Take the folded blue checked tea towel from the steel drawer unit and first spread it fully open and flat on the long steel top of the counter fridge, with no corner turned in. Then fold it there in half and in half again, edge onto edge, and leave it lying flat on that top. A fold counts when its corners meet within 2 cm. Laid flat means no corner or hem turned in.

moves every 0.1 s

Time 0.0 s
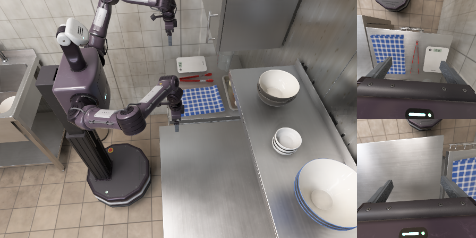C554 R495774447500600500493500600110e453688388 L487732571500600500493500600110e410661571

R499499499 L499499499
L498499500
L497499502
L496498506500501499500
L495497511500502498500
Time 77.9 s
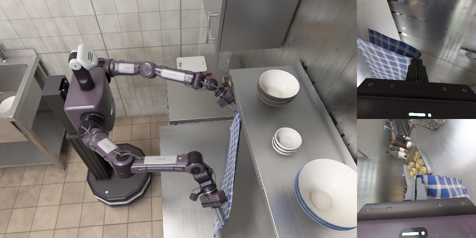C554 R543767313537545419440579516002e441730364 L584768458574546451546412488002e456739514

L495498503500500499500
hold
hold
hold
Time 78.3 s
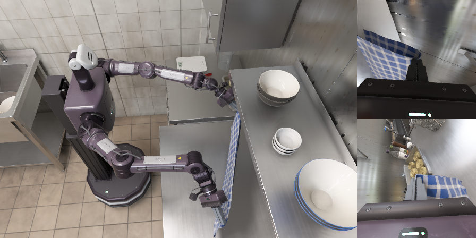C554 R543767313537545418440579516002e441730364 L584768459575545451546412488002e456740513

hold
hold
hold
hold
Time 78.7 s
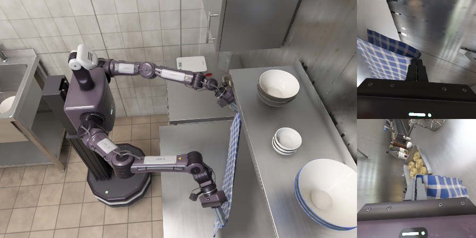C554 R543767313537545418440579516002e441730364 L584768458575545451546412488002e456740513

hold
hold
hold
hold
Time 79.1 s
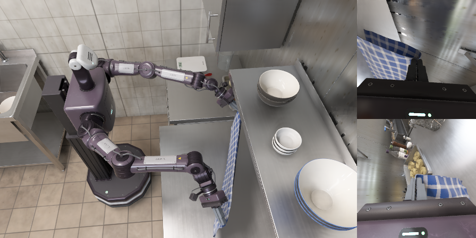C554 R543767313537545418440579516002e441730364 L584768458575545451546412488002e456740513

hold
hold
hold
R490506503 L487508505501500502500
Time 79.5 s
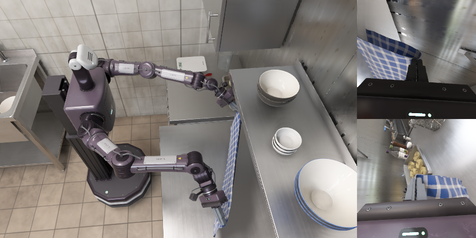C554 R543768313537545418440579516002e441730364 L584768458574546451546412488002e456740513

R483514506500501500500 L477515507501500505500
R479516508 L472515510501500506500
R476517508 L470518510502500506500
R474519508499500500500 L470520509502500507500
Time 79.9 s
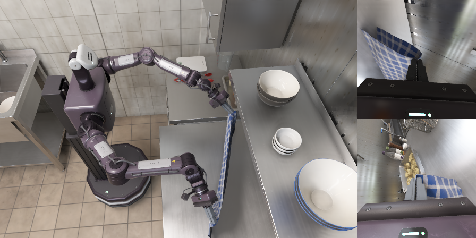C554 R535775316536545418440579517002e435733358 L574775462571552452553416486002e456730530

R472520508 L469520508502501507500
R470520508 L469519508502501507500
R469519509 L468519509502500508500
R469519509501500501500e486506491 L469520510502500508500
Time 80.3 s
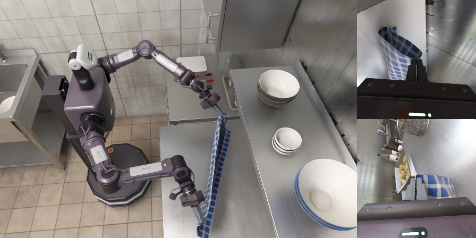C554 R520785320537544418440579516002e426737352 L559786465563562454563424484002e453725540

R470521509 L470522509502500508500
R471523508502500502500 L471523509502500508500
R472525508502499502500 L473525508503500508500
R473526508502498502500 L473526508503501508500
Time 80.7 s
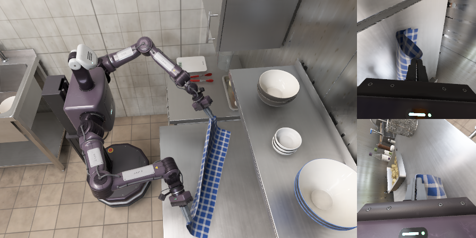C554 R508796323537547420438576517002e419741347 L547797469555571456571433481002e452725546

R473526507503498503500 L472526508502501508500
R474526507504498504500 L473526508502500509500
R474527508505498506500 L474528508502500509500
R474528508507497507500 L474529507503500509500
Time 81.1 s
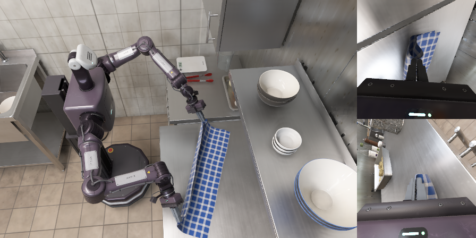C554 R498807326536554424433571519002e410746344 L536807471547578458578442479002e452727550

R475528508508496508500 L475530508503500509500
R475529507509495509500 L475529507502500509500e503508498
R475530507509494510500 L474530507502500509500e502507499
R481522506507495508500 L480522505502500506500
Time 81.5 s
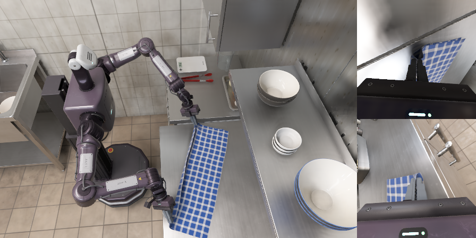C554 R486822329532569435421557522002e400751342 L524823475535586462586455477002e452730551

R491509503 L491510504501500503500
hold
R499499501
hold
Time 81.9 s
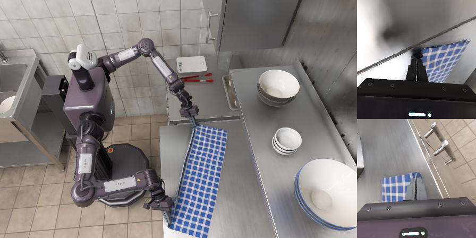C554 R485823329532571437420556522002e398751342 L524824475533586462587456477002e452731551

hold
hold
L499498500
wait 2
L499499500
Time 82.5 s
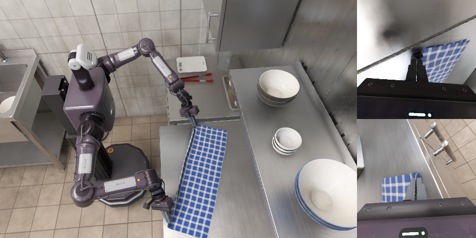C554 R485823329532571437420556522002e398751342 L524824475533586462587456477002e452731551

hold
hold
hold
R496498501500499498500 L495498502499501495500
R494497502499499495500 L491497504498501490500
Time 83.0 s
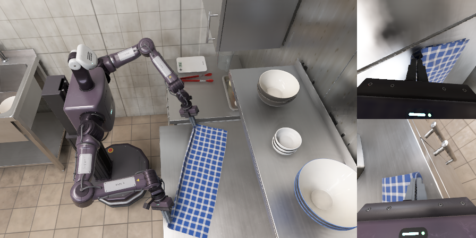C554 R485824329533570437420557521002e396752342 L523824475536585461585454476002e452731552

R493496503498499493500 L488495505497500488500
R493496503498499493500 L488495504497500488500
R494496502498500493500 L490496503497499489500e494512520
R495496501498501494500 L491496503496498490500
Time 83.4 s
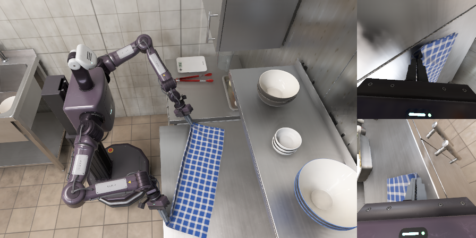C554 R482822330541565435427565519002e387755342 L518822476550576458576438479002e448732562

L494498503497499494500
R498499501500500499500
R499499501500500499500 L499500500500500499500
hold
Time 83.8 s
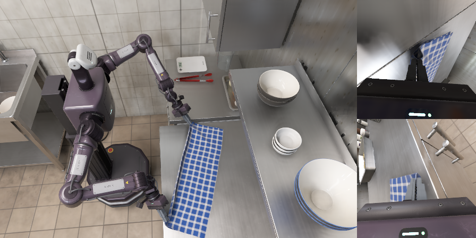C554 R481822330542563435429568519002e384755342 L517822476555572457572433481002e447734565

hold
hold
hold
L499499502
hold
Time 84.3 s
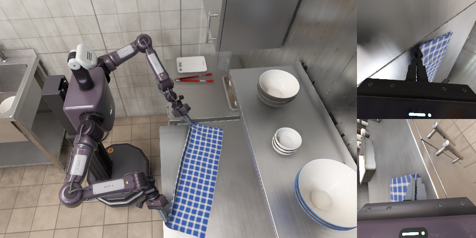C554 R481822330542563435429568519002e384755342 L517822477555572457572433481002e447734565

R499498501
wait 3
R499499500500500500510
R499499501500500500508
hold
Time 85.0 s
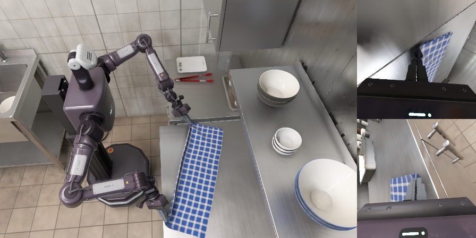C554 R481822330542563435429568519002e384755342 L517822477555572457572433481002e447734565

hold
hold
hold
R499498500500500500510
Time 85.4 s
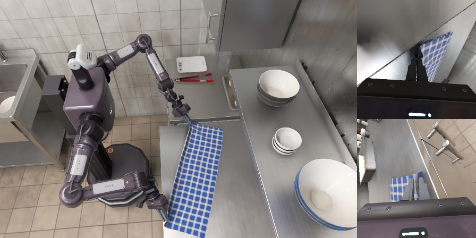C554 R481822331542563435429568519010e384755342 L517822477555572457572433481002e447734565

hold
R499499501
hold
hold
